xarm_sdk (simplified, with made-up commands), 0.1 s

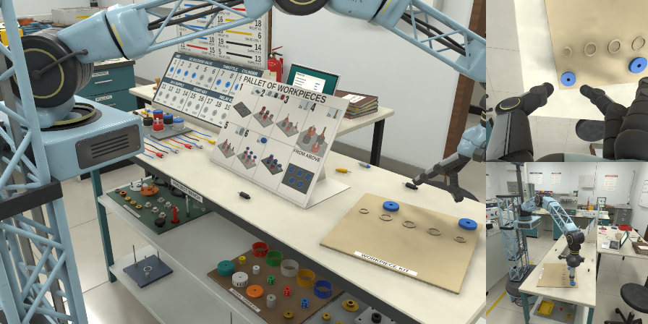R 678 -656 88, -1 2 -100, 4 100 2, 49, tips 0 -37 176, 30 125 157, 0 35 178, -30 125 157. Base. Camera -309 -841 566, 68 62 -41, 67 -74 -1
arm.set_servo_cartesian([677.9, -656.1, 88.3, 179.0, -0.4, 177.7])
arm.set_gripper_position(275)
arm.move_thumb(0.0, -37.5, 175.7)
arm.move_index(30.3, 124.5, 157.0)
arm.move_middle(0.0, 35.2, 178.4)
arm.move_ring(-30.3, 124.8, 156.9)
base.move(0.0, 0.0, 0.0)

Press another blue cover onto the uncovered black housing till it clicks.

arm.set_servo_cartesian([681.0, -653.7, 61.0, 179.4, 0.1, 177.8])
arm.set_gripper_position(279)
arm.move_thumb(0.0, -37.8, 175.6)
arm.move_index(30.3, 124.1, 157.5)
arm.move_middle(0.0, 35.3, 178.3)
arm.move_ring(-30.3, 124.2, 156.7)
base.move(0.2, -0.1, 0.0)
